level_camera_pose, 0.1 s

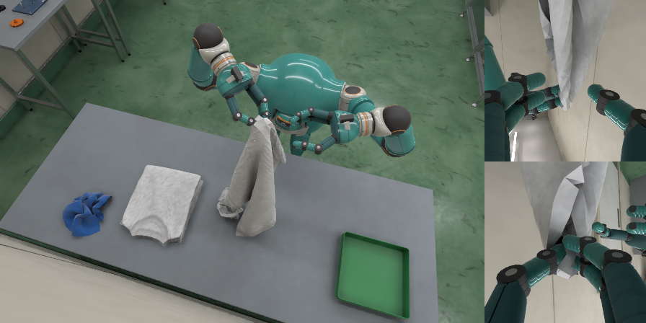R 43 538 396, 52 43 -74, 82 0 58, 0, tips 0 -7 146, 12 5 147, -12 6 147. L 145 577 392, -98 19 -4, 4 0 -100, 46, tips 0 34 146, 12 -29 147, -12 -30 146. Base. Camera 1218, 1 88 47, 100 -1 0
R511634349552543426582500558000t500500500i500500500m500500500 L536644348402519496504500400046t500500500i500500500m500500500 B500500500

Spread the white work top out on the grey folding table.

R511634349552542426582500558000t500529482i500479488m500477487 L530645348402518496504500400025t500486496i500513497m500513497
